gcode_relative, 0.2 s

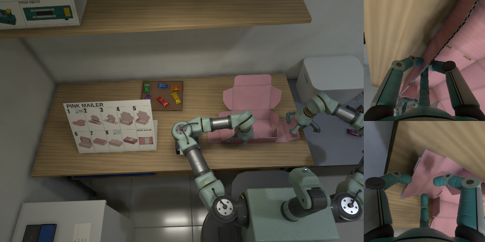R 491 -223 42, 1 19 -98, 1 98 19, 45, tips 0 -36 135, 24 14 133, -25 14 133. L 428 44 44, 6 -17 -98, 51 85 -12, 0, tips 0 5 144, 8 -5 144, -5 -3 145. Base. Camera -113 335 1192, 50 2 -86, -2 -100 -4

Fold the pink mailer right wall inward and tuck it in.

T1 G91 G1 X-0.1 Y13.5 Z8.8 A0.3 B-0.1 C0.1 S37.5
T1 M100 (thumb) 0.0 2.2 -0.8
T2 G91 G1 X0.0 Y0.0 Z0.0 A0.0 B0.0 C0.0 S36.1
